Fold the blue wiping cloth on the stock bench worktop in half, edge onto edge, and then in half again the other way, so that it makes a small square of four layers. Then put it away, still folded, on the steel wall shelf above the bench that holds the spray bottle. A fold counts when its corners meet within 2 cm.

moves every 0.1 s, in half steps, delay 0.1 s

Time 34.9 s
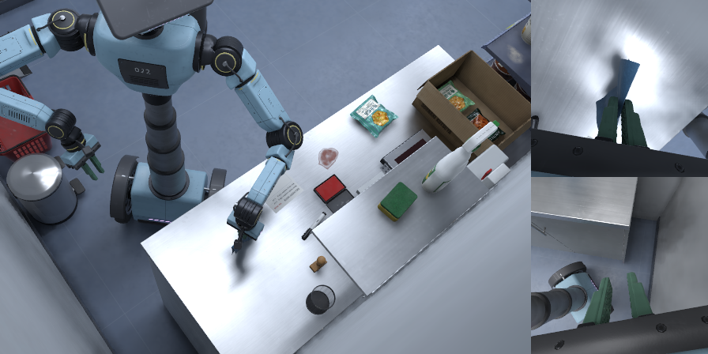C565 R406883421538586466449489415022e317818464 L525908382500600500414500551007e555858450

hold
hold
hold
hold
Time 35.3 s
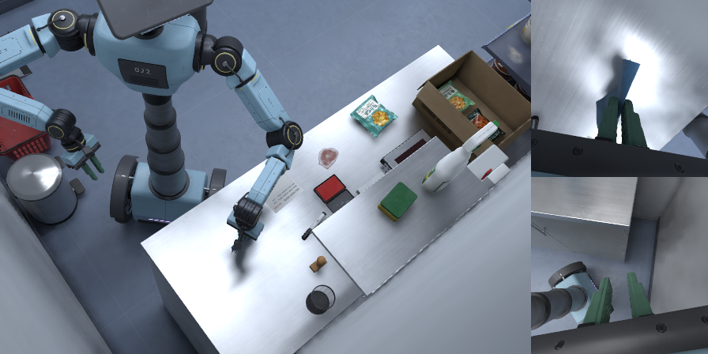C565 R406883421538586466449489415022e317818464 L525908382500600500414500551007e555858450

hold
hold
L496510502497500494500
L489520506494500486500
L476524514491500481500
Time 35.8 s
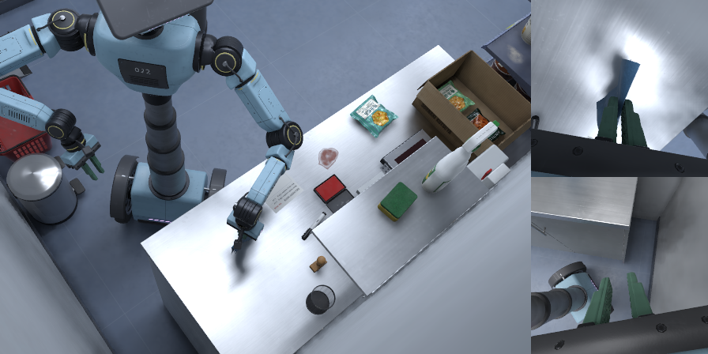C565 R406883421538586466449489415022e317818464 L524909382502600499414502551007e555859451

L468524520487500479500
L458520524487500482500
L452516529491500486500e489508498
L449512529494500489500e492496485
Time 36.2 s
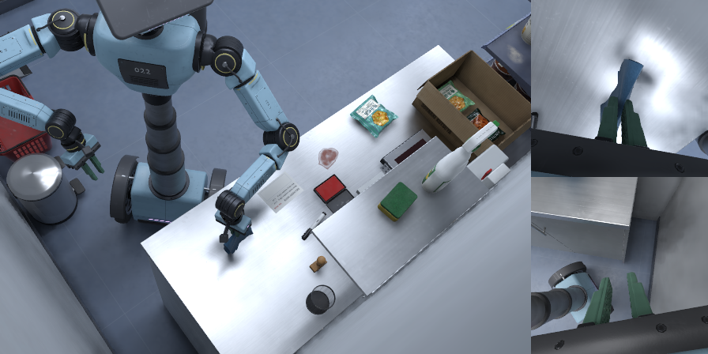C565 R406883421538586466449489415022e317818464 L518914386516598491415518550007e552863452

L450510527494500489500e495490479
L450512530494500489500e489492476
L450514530495500490500e485492475
L450520530495500490500e478496474
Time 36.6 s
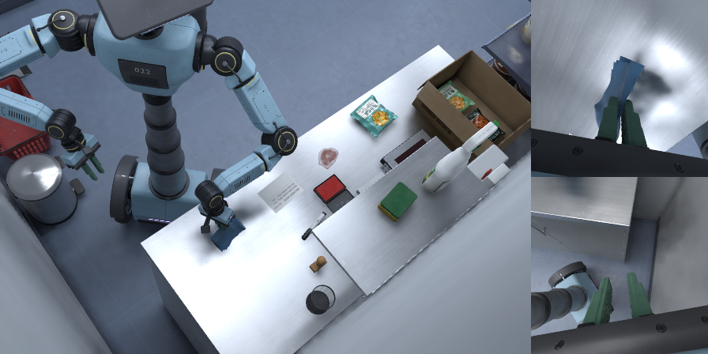C565 R406883420538586466449489415022e317818464 L507916392525596486417528549007e550861448

L454526529494498489500e474498473
L457532526494500489500e471500473
L460538523493500490500e466500471
L461542524496500493500e465500473
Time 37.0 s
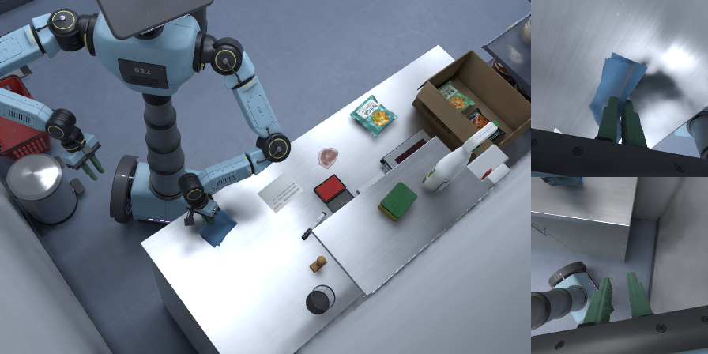C565 R406883421538586466449489415022e317818464 L497922398532593482420537547007e545861443

L464542524498500496500e467498477
L472538518e471498481
L481528512499500499504e478502488
L488512508e487500491
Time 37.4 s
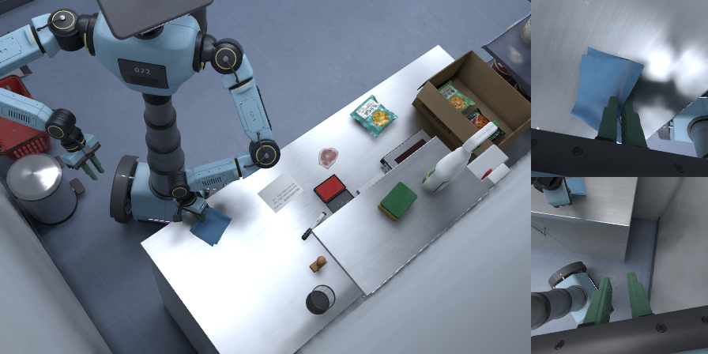C565 R406882420538586466449489415022e317818464 L489931403536591480421542546007e538861437

L490502505500500500511e494496492
L494496503
L494494503
L490484505e497488489
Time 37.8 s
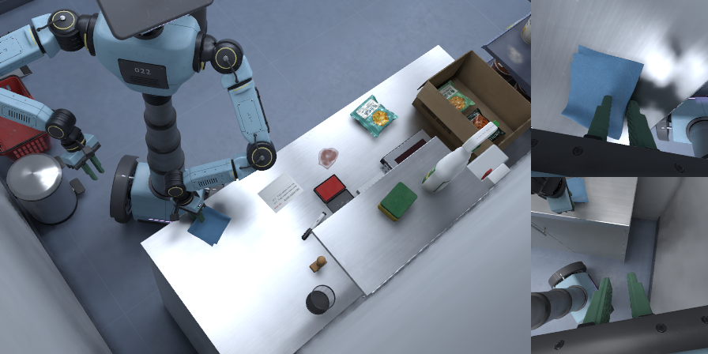C565 R406883421538586466449489415022e316818464 L487932404537591479422542546022e536860436

L485474508501500501506e496478480
L482466511504500507500e504478484
L482466511509500514504
L490474505512500522500
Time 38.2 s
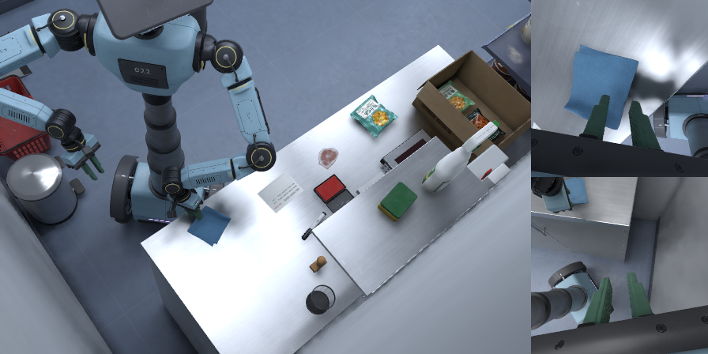C565 R406883420538586466449489415022e317818464 L484927406535592480421540546028e535857433

L500486500517500529504
L510492495521500533500
L518494489520500532500
L522496488515500528500
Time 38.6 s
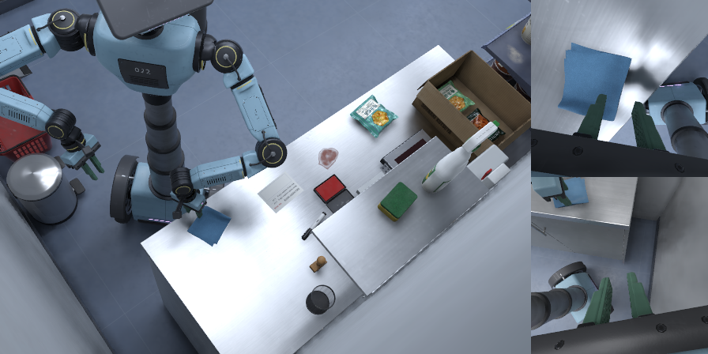C565 R406883421538586466449489415022e317818464 L483923406515598492415517550036e544853435

L521498487511500521500
L512498492506500511500
L504498496503500503505
L500500500
